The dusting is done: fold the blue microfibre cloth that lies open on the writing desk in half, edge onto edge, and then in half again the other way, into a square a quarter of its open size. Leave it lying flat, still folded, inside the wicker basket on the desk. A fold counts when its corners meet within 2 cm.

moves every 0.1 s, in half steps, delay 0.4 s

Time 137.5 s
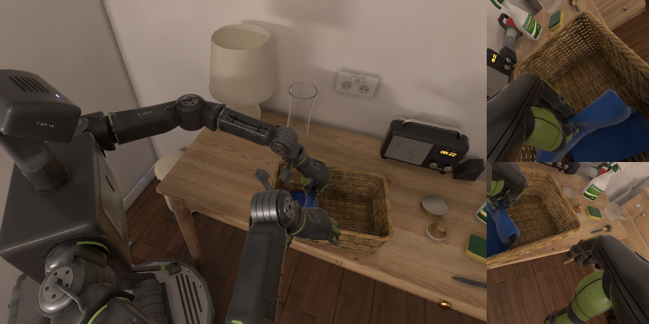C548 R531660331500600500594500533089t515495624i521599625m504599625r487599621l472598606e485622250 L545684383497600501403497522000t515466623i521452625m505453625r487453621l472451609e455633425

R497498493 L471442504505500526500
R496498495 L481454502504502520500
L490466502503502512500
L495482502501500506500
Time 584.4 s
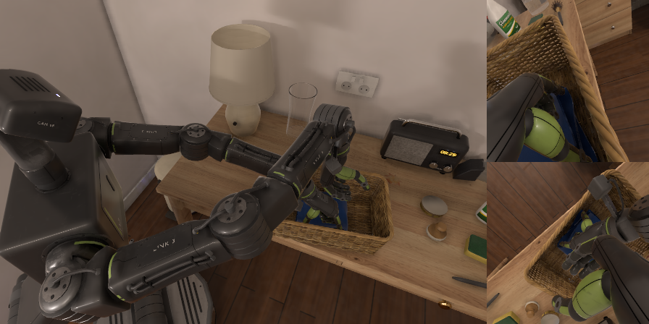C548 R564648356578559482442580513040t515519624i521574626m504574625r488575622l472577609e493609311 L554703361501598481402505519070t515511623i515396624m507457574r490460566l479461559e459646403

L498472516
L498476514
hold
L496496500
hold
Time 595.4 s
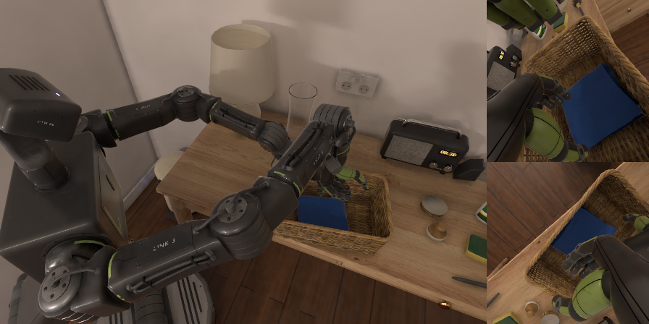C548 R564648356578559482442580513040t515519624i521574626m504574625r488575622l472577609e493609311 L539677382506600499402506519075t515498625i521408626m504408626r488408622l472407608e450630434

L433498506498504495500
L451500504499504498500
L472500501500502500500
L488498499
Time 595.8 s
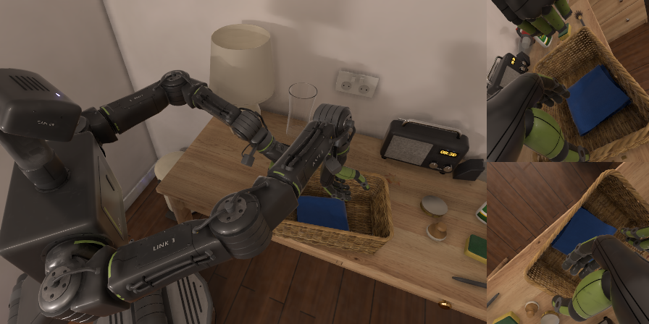C548 R564648356578559481442580513040t515519624i521574626m504574625r488575622l472577609e493610311 L523671385512599497403513521080t515501625i521406626m504406626r487405622l472406607e440627448

hold
hold
hold
hold
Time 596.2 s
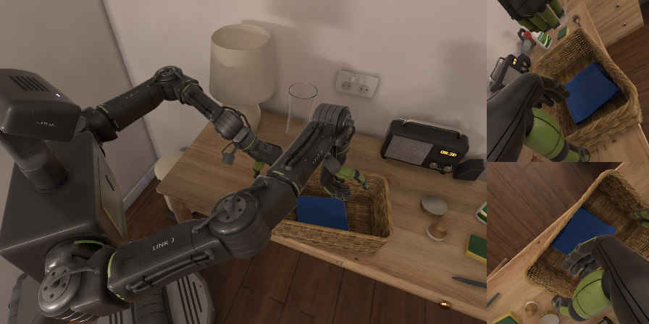C548 R564648356578559481442580513040t515519624i521574626m504574625r488575622l472577609e493609311 L516671385514599497404514523080t515501625i521406626m504406626r487405622l472406607e436628452

L516500493t500496500i500505500m500506500r500505500l500505502
L537502484502498504500t500490500i500511500m500511500r500511500
L557506475501496506500i500511500r500511500l500505502
L570508469501494508500t500492500i500504500r500504500l500505500
L572516464502492505500t500498500i500503500r500503500l500504500
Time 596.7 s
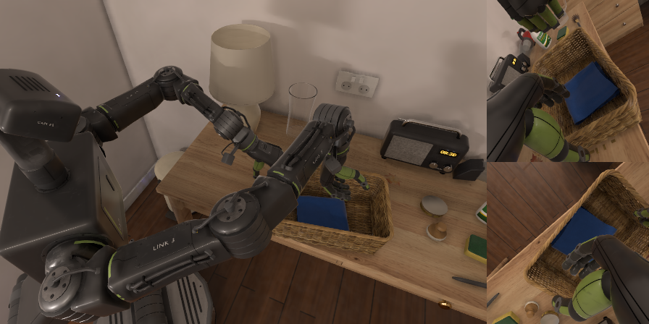C548 R564648356578559481442581513040t515519624i521574626m504574625r488575622l472577609e493609311 L518671385514599497404514523078t515500625i521407626m504407626r487406622l472407608e437628451

L568524461502492504500t500498500l500503500
L560536463502494504500m500502500
L552548464501494502500t500491499i500505499m500504499e537520425
L546556466500494500500t500498500i500502500m500501500e530528430
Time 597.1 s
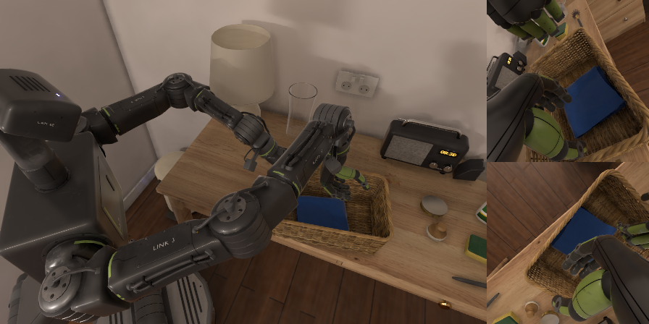C548 R564648356578559481442580513040t515519624i521574626m504574625r488575622l472577609e493609311 L532674379508600498402508519059t515490625i521416626m504417626r487415622l472415609e448629438

L544560470500494500500t500501500i500499500m500499500
L543564473500494500500t500504500
L542564475500496500500
L531562482
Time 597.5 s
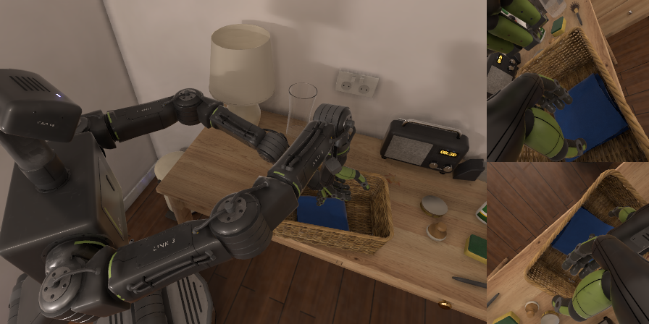C548 R564648356578559481442580513040t515519624i521574626m504574625r488575622l472577609e493609311 L544684371505600499401505514050t515485624i521421625m504420625r487417622l472415610e455633422

L517558490502498499500
L505546498
L498532501
L496514502
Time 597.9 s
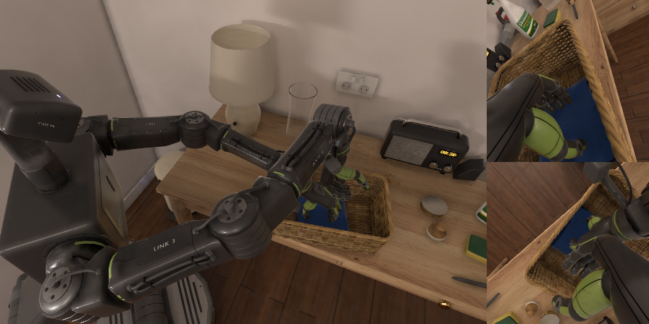C548 R564648356578559482442580513040t515519624i521574626m504574625r488575622l472577609e493610311 L552698365504600499401504512056t515489625i521418625m504418625r487417622l472415610e459642406

hold
hold
L496504502
L496510502
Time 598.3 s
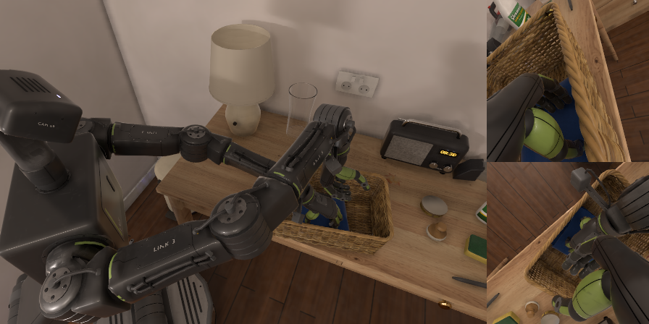C548 R564648356578559482442580513040t515519624i521574626m504574625r488575622l472577609e493610311 L554705365504600500401504511056t515489624i521418625m504418625r487417622l472415610e459647401

L496508502
hold
hold
L496500502
L496502502
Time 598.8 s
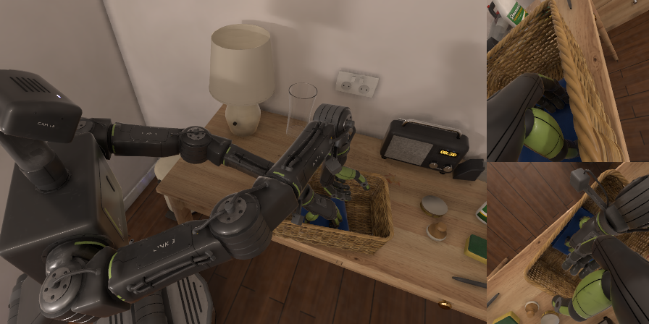C548 R564648356578559482442580513040t515519624i521574626m504574625r488575622l472577609e493610311 L554707365504600500401504511056t515489624i521418625m504418625r487417622l472415610e459648401

L496502502i500499500m500499500
hold
hold
L489500505
L482500508500498500500
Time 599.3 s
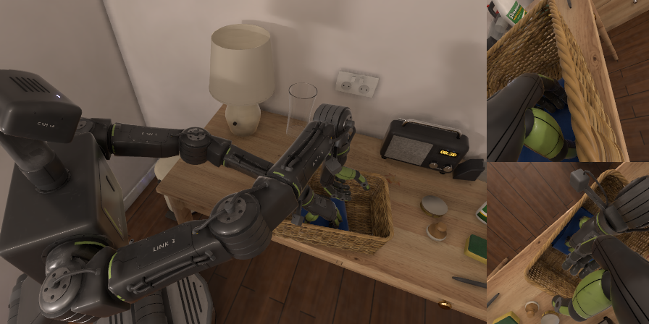C548 R564648356578559482442580513040t515519624i521574626m504574625r488575622l472577609e493610311 L554707365504600500401504511056t515489624i521418625m504418625r487417622l472415610e459648401

L477502512500496500500m501500500
L475502513t499502500
L475500513501496502500
L477500512t499503500i499500500
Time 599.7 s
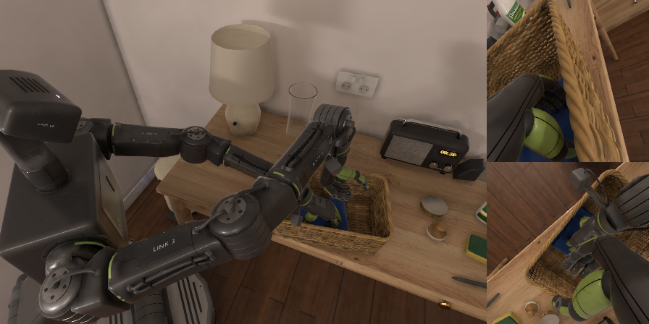C548 R564648356578559482442580513040t515519624i521574626m504574625r488575622l472577609e493610312 L552707365504600500401504511055t515487624i521417625m504417625r487417622l472415610e458648404

L477500512500498500500
L475500513498496501500m499501500
L476500515t500503500i500501500
L477502512500498500500
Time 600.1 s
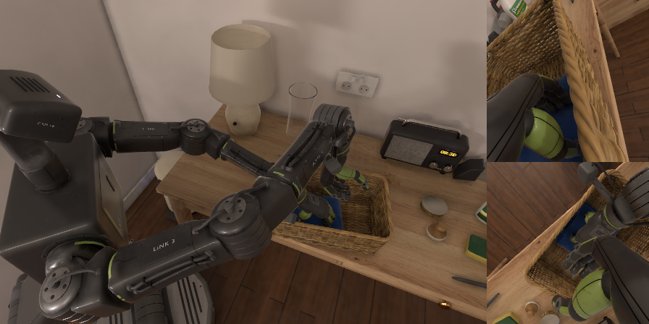C548 R564648356578559482442580513040t515519624i521574626m504574625r488575622l472577609e493610311 L548707368504600500400504508055t515487624i521417625m505417625r487417622l472415610e457647411

Lt500503500
L493500503t500503500
Lm500501499
Lt500503500
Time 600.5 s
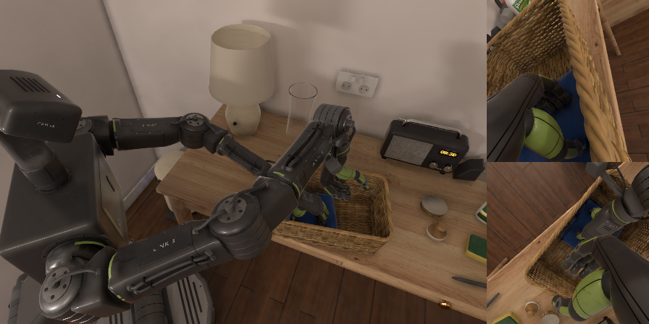C548 R564648356578559482442580513040t515519624i521574626m504574625r488575622l472577609e493610311 L544707370504600499400504506056t515488624i521418625m504417625r487417622l472415610e456647418

L495502502t500503500
L488502503500498500500
L485500505i501500500
L483500505500498500500m500500501
L480502504501496502500
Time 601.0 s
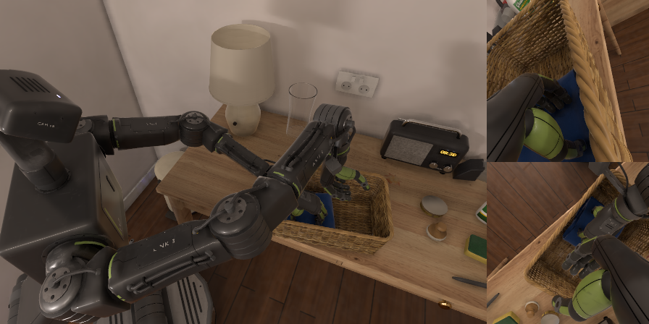C548 R564648356578559482442580513040t515519624i521574626m504574625r488575622l472577609e493610311 L544707370504600500400504506056t515489624i521418625m504418624r487417622l472415610e456647418

hold
Li500499500
L496500502500500500500
hold
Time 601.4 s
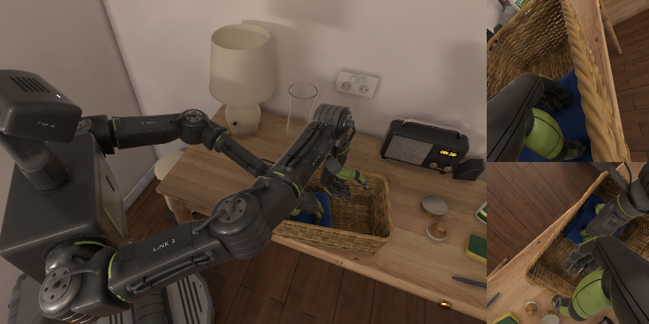C548 R564648356578559482442580513040t515519624i521574626m504574625r488575622l472577609e493610311 L540707371504600500400504504056t515489624i522418625m504418625r487417622l472415610e455647421

hold
L493502503500498500500
L489502505500496500500i499499500
L486502504500496500500
L486500504500496500500
Li500499501
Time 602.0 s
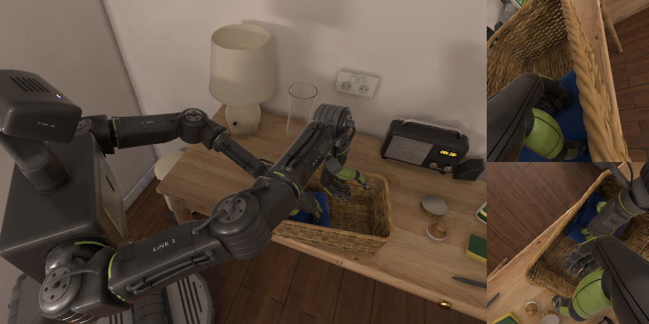C548 R564648356578559482442580513040t515519624i521574626m504574625r488575622l472577609e493610311 L540707371504600500400504504056t515489624i521418625m504418625r487417622l472415610e455646422

L495502502
hold
hold
L496498502t501502501
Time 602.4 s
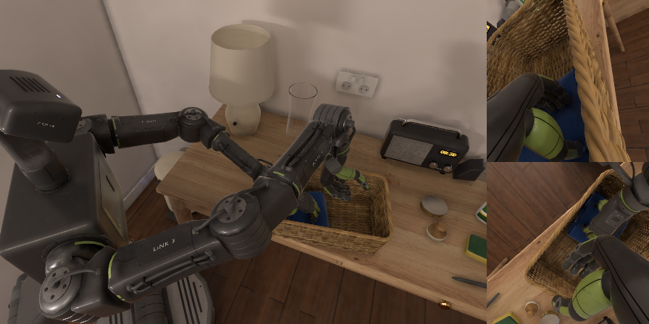C548 R564648356578559482442580513040t515519624i521574626m504574625r488575622l472577609e493610311 L538707372504600500400504501057t515489624i521418625m504418625r487417622l472415610e454646423

L496494502
L496492502i500500499
L496486502t500506500i500496499m500497500r500497500l500497500
L498474501m500496500
L502458504500504500500i500497500m500497500
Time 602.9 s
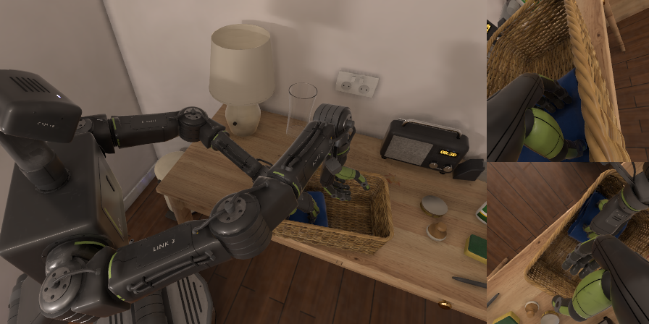C548 R564648356578559482442580513040t515519624i521574626m504574625r488575622l472577609e493610311 L538707372504600500400504501056t515489625i521418626m504418625r487417622l472415610e454646423

L506440508500508500500t500500499m500499500
L510428513500510500500t500502499i500497500m500496500r500496500l500496499
L510422517500512500500
L506426524500512500500t500502500
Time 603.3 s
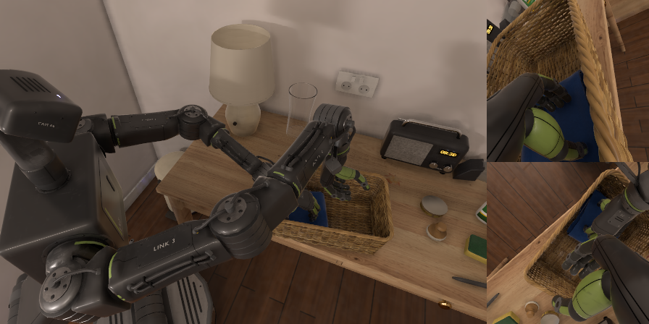C548 R564648356578559482442580513040t515519624i521574626m504574625r488575622l472577609e493610311 L539700373504600500400504503065t515494625i521414625m504414625r487414622l472412610e454644424

L501432526500512500500
L496440526500510500500
L494456522500506500500
L496472515499504498500
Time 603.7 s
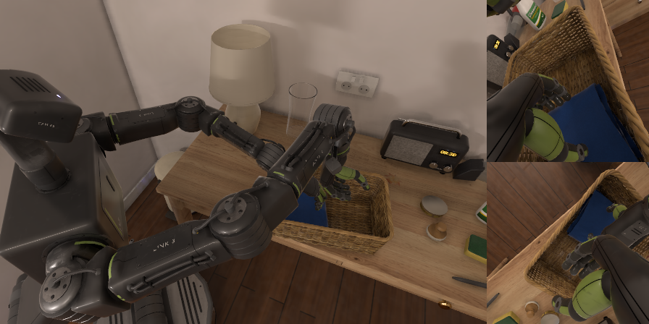C548 R564648356578559482442580513040t515519624i521574626m504574625r488575622l472577609e493610311 L541687376504600500401504510070t515495624i521411625m504411625r487411622l472409609e453637427

L497486508
hold
hold
L497498499
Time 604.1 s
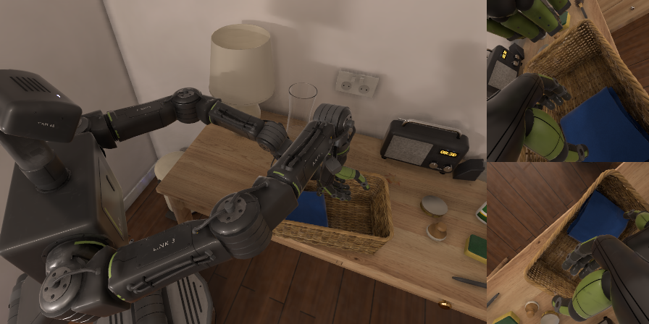C548 R564648356578559482442580513040t515519624i521574626m504574625r488575622l472577609e493610311 L540677381504600500401504516070t515496624i521411625m504411625r487411622l472409608e452633431

L499500498501500502500t500496500i500503500m500504500r500503500l500504501
L508512494501500506500t500492500i500504500m500502500
L519526487500500511500t500497500i500503500m500503500
L528538483502500514500t500491500i500505500m500503500
L529542483504500514500t500501500i500501500m500502500
L524534485503500512500t500502500i500499500
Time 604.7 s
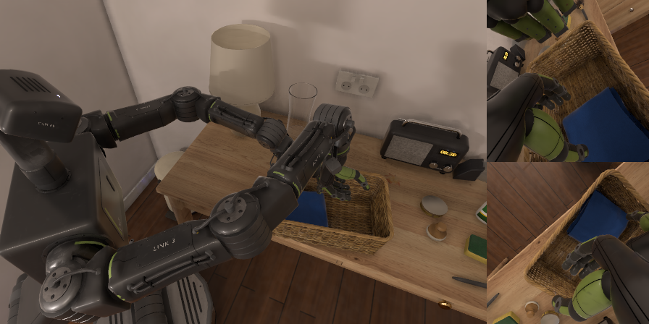C548 R564648356578559481442580513040t515519624i521574626m504574625r488575622l472577609e493610311 L541677381503600500401503516067t515494624i521413625m504412625r487412622l472411609e453633429

L515522489501500508500
L505508496
hold
L497498503
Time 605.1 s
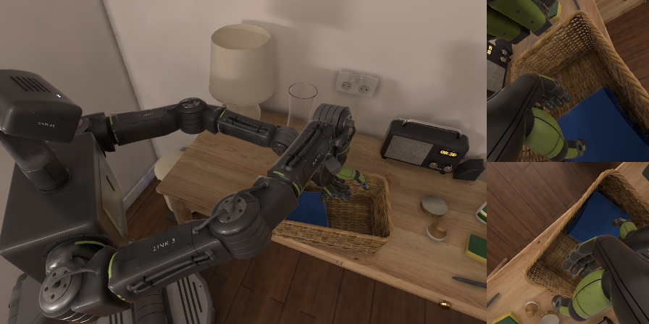C548 R564648356578559482442580513040t515519624i521574626m504574625r488575622l472577609e493610311 L547687377491600501402491516059t515489624i521416625m504415625r487414622l472413609e458637414

hold
R497496499 L497498499t500506500i500495500m500494500r500495500l500495498
R501492497499500498500 L491498491496498500500t500517500i500483500m500482500r500486499l500485494
R506484493 L486498482492494501500t500520499i500481499m500480500r500483500l500485494
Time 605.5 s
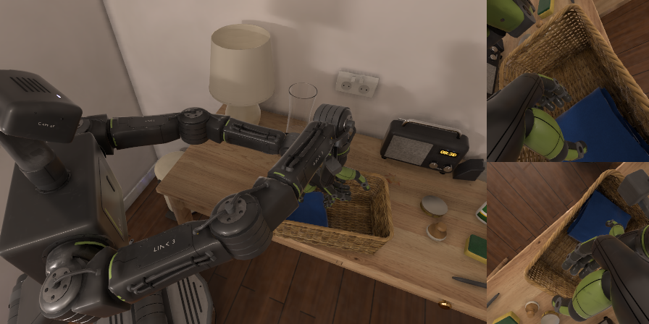C548 R564648356578559482442580513040t515519624i521574626m504574625r488575622l472577609e493610311 L548688376490599502402490516062t515491624i521415625m504415625r487414622l472413609e458637411

R512476488501500497500 L483500472486490502500l500489495e497502508
R518472486501500497500 L485504465481486502500r500493500e500504504
R520474485498500496500 L497512464481486502500r500496500
R516478486498500496500 L510520467482488504500
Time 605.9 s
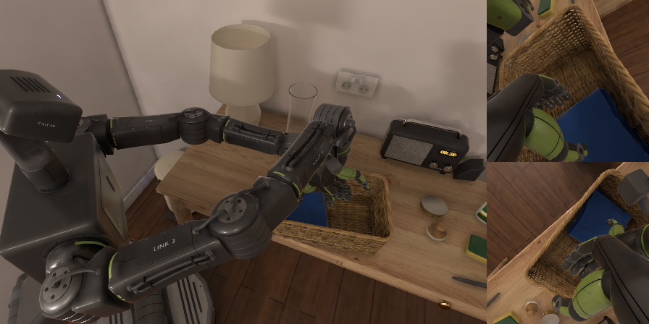C548 R565647356579559481443581513040t515519624i521574626m504574625r488575622l472577609e493609312 L547688375490599499402490515085t515503625i521402626m504403626r487404622l472403606e458638412

R512482488 L518524472485490505500
R510486489499500498500 L518530481486492504500
R507488490 L510534489492494501500
R504488494499500498500 L503532497496496500500
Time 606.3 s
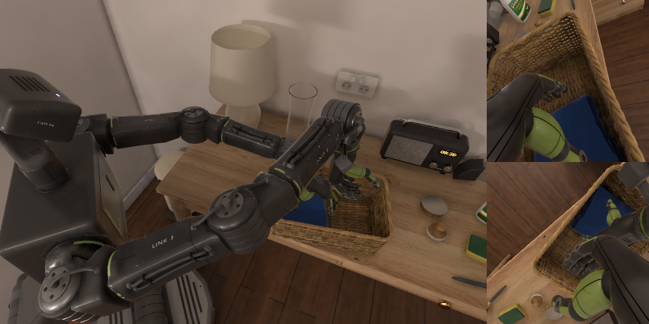C548 R570642353580557481444582513040t515519624i521574626m504574625r488575622l472577609e492608314 L547691366488598484401489506096t515512623i521395624m504394626r487393622l472396602e459640410

R501490497 L499524498
R499494498 L498516501
L496506500
hold
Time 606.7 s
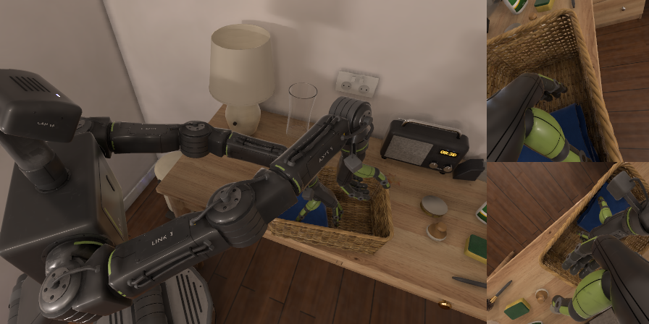C548 R572640350580557481445582513040t515519624i521574626m504574625r488575622l472577609e491608317 L550697363487596477401487503096t515512623i521395624m504394626r487393622l472396602e459644400

hold
hold
hold
hold
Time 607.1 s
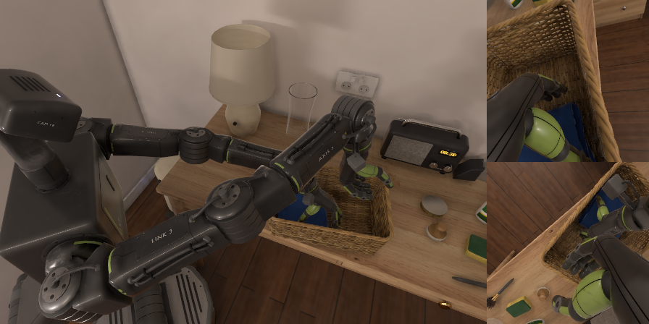C548 R573639350580556481445583513040t515519624i521574626m504574625r488575622l472577609e491608318 L550701363487596476401487503096t515512623i521395624m504394626r487393622l472396602e459645399

hold
R493498499 L495496502
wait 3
L494508501500502500500
L493520503500504500500
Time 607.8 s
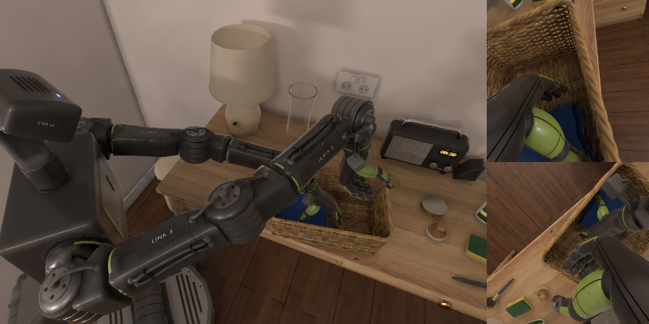C548 R573639350580556481445583513040t515519624i521574626m504574625r488575622l472577609e491608317 L550701363487596476401487502096t515512623i521395624m504394626r487393622l472396602e459645399

L493524503500504500500
L493518505500504500500
L491510504500506500500
L487502506500508500500
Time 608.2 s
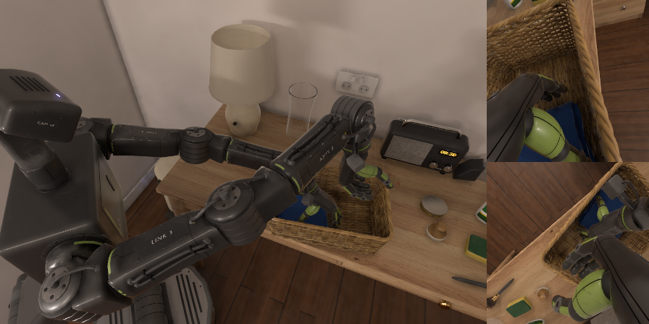C548 R573639350580556481445583513040t515519624i521574626m504574625r488575622l472577609e491608317 L550703363487596477401487504096t515512623i521395624m504394626r487393622l472396602e459646398

L486498508499510503500
L486496508499510503500
L485496505501510502500
L485496505501508502500
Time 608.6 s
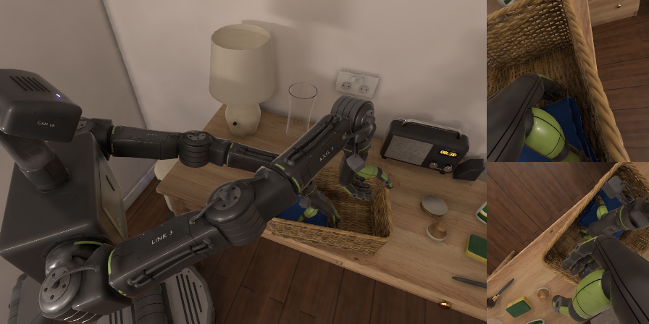C548 R573639350580556481445583513040t515519624i521574626m504574625r488575622l472577609e491608317 L549706364485596477401487508096t515512623i521395624m504394626r487393622l472396602e459648399

L485496505501508502500
L486498504501508502500
L491498504
hold
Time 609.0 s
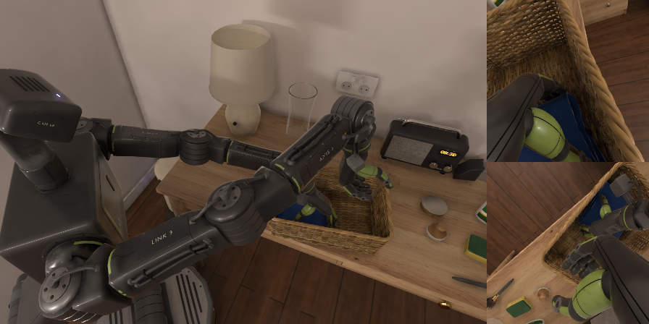C548 R573639350580556481445583513040t515519624i521574626m504574625r488575622l472577609e491608317 L547706365482596479402485515096t515512623i521394624m504394625r487393622l472396602e459648400

hold
L490498502498500501500
L488498503499502503500
L487498506502502504500
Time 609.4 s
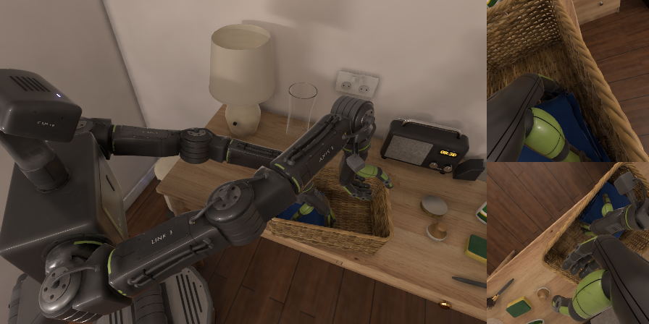C548 R573639350580556481445583513040t515519624i521574626m504574625r488575622l472577609e491608317 L546706366480596480403484519096t515512623i521394624m504394625r487393622l472396602e458648401

L488496503502502504500
hold
hold
L494498501
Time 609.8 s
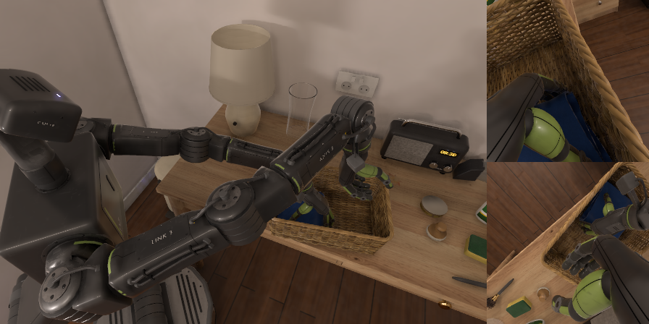C548 R573639350580556481445583513040t515519624i521574626m504574625r488575622l472577609e491608317 L544706366478596480404482520096t515512623i521394624m504394625r487393622l472396602e458649403

hold
hold
L502496499499498498500
L507496497498494496500
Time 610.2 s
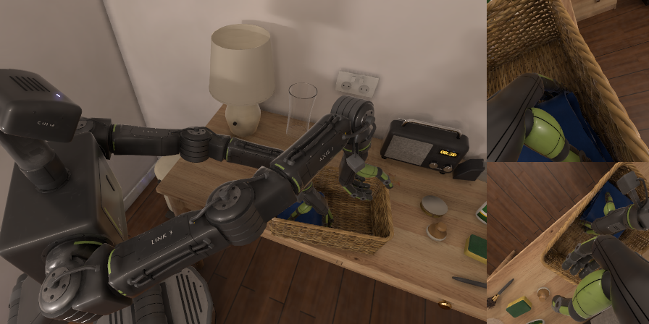C548 R573639350580556481445583513040t515519624i521574626m504574625r488575622l472577609e491608317 L544706366477595480404481520096t515512623i521394624m504394625r487393622l472396602e458648403

L510496493498492496500
L512498493500490496500
L512496493499486494500
L512494493499484494500
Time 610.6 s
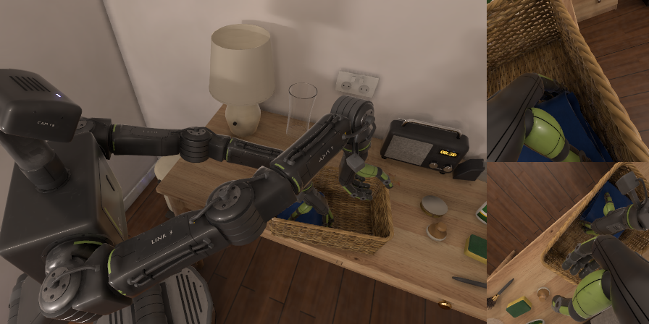C548 R573639350580556481445583513040t515519624i521574626m504574625r488575622l472577609e491608317 L545706366479596479403483517096t515512623i521394624m504394625r487393622l472396602e458648402

L508490494500486496500
L507484495500490496500
L501474497501494497500
L495462502504500498500t500494501i500505501m500505500r500506500l500503502
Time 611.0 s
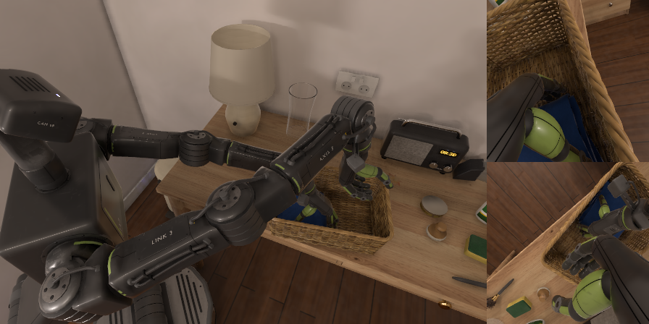C548 R573639350580556481445583513040t515519624i521574626m504574625r488575622l472577609e491608317 L549706364484596477401486509096t515512623i521394624m504394625r487393622l472396602e459648398

L493450510510506498500
L495444518515510495500t500489501i500509501m500510500r500510500l500507504
L492448527518512496500t500486501i500512500m500512500r500511500l501509504e500466524
Re499500507 L488456536520514496500t500487500i500511500m500512500r500511500l501509504
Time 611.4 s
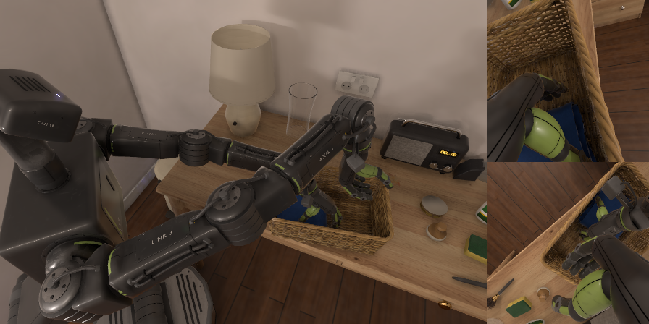C548 R573639350580556481445583513040t515519624i521574626m504574625r488575622l472577609e491608317 L550701363487597478401488504096t515511623i521396625m504395625r487394622l472396603e459646399

L485466541518512496500t500495500i500509500m500510500r500510500l500508503
L486476539516510497500t500496500i500504500m500505500r500504500l500506502
L487490530511508500500t500496500i500501500m500500499r500504500
L492492521506504499500t500489500i500502500m500500499
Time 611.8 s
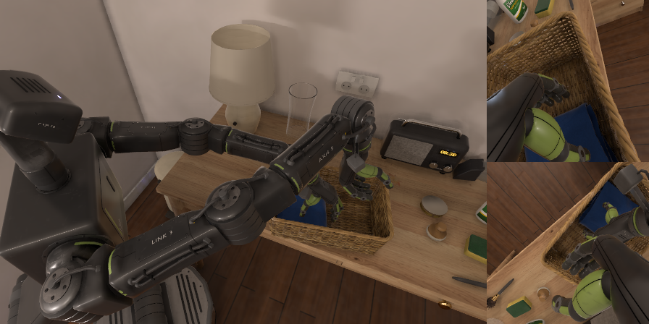C548 R573639350580556481445583513040t515519624i521574626m504574625r488575622l472577609e491608317 L549691369489599492401490511072t515496625i521410626m504409625r487408622l473406607e459639405

L494494511t500497500i500501500m500502500
Lt500493500i500506500m500505501
Lt500505500i501500500m500501501
L496498500i500499500
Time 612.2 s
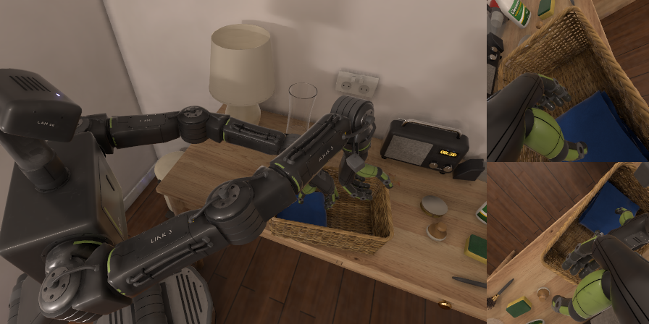C548 R573639350580556481445583513040t515519624i521574626m504574625r488575622l472577609e491607317 L548688376490600501402490516059t515487625i521414626m504413625r487414622l473412609e458636411

hold
L496500500t500500499i499500500m500501500r500503500l500503500
L494506496501500497500t500492500i500503500m500502500
L491516489499498494500t500498500m500503500
